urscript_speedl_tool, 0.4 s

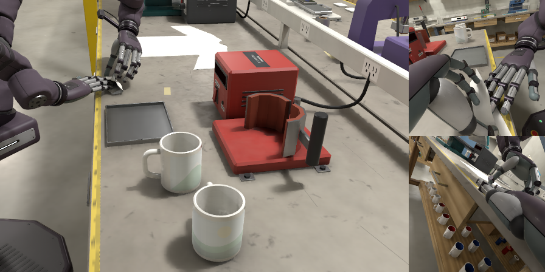R -349 542 1061, 10 90 43, 43 -43 80, 31, tips 61 118 83, 27 159 110, 3 169 118, -19 158 114, -41 135 98. L -270 455 1146, -34 83 -44, -48 25 84, 62, tips 16 7 140, 21 -91 141, 4 -49 140, -12 -92 136, -28 -94 121. Camera 1366, 1 50 87, 100 -3 0

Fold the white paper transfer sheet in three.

speedl(in_tool([0.003, -0.030, -0.019, 0.00, 0.00, 0.00]), a=5) # right
rq_move(182) # right
set_thumb([0.000, 0.000, 0.000]) # right
set_index([0.000, 0.000, 0.000]) # right
set_middle([0.002, 0.003, -0.006]) # right
set_ring([0.001, 0.009, -0.010]) # right
set_little([0.000, 0.001, -0.004]) # right
speedl(in_tool([-0.001, -0.001, -0.002, 0.00, 0.00, 0.00]), a=5) # left
rq_move(114) # left
set_thumb([0.000, 0.000, 0.000]) # left
set_index([0.000, 0.000, 0.000]) # left
set_middle([0.000, 0.000, 0.000]) # left
set_ring([0.000, 0.000, 0.000]) # left
set_little([0.000, 0.000, 0.000]) # left
